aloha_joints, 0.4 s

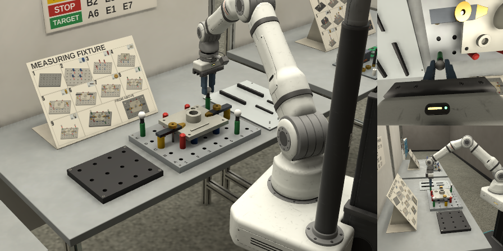R joints 35 44 82 0 54 -20, 575 -357 101, 1 0 -100, 25 97 0, 23. Torso joints 536. Camera -390 1185 949, 49 -72 -48, -83 -56 0
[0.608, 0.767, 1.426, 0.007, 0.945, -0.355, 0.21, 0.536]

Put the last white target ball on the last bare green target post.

[0.608, 0.770, 1.425, 0.006, 0.951, -0.355, 0.00, 0.535]
